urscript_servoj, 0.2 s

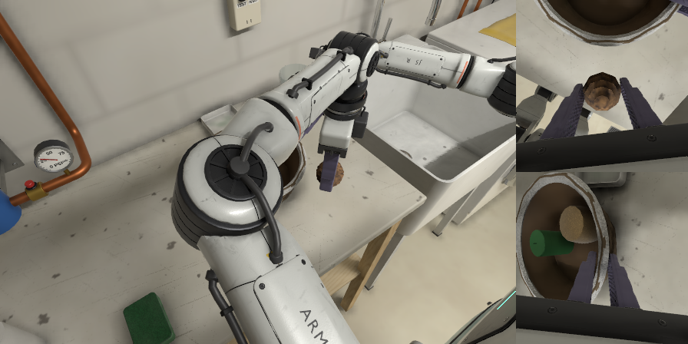R joints 81 25 -78 57 -74 68 -152, 641 -73 78, 14 57 -81, 0 -82 -58, 19. L joints 109 2 -103 74 112 -84 108, 469 -40 134, 0 0 -100, 63 -78 0, 57. Torso joints 372. Camera 189 283 632, 57 -31 -76, -54 -84 -6
servoj([1.4216, 0.4383, -1.3616, 0.9880, -1.2929, 1.1895, -2.6491]) # right
rq_move(216) # right
servoj([1.9062, 0.0323, -1.7922, 1.2937, 1.9505, -1.4742, 1.8842]) # left
rq_move(142) # left
set_torso([0.372])

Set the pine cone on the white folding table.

servoj([1.4225, 0.4391, -1.3617, 0.9901, -1.2932, 1.1899, -2.6463]) # right
rq_move(220) # right
servoj([1.8864, 0.0305, -1.8005, 1.3406, 1.9334, -1.4423, 1.9284]) # left
rq_move(148) # left
